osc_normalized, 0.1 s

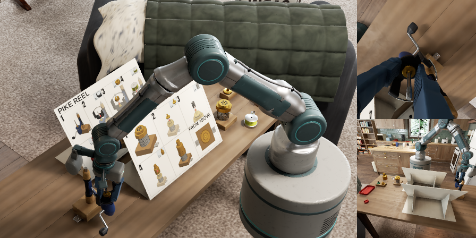R 389 517 145, 10 5 -99, 84 53 11, 31. Base. Camera -522 1134 1410, 52 -55 -66, -70 -71 3

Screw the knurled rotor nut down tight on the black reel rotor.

[-0.003, -0.005, 0.001, 0.001, 0.002, -0.029, 0.80, 0.000, 0.000, 0.000]
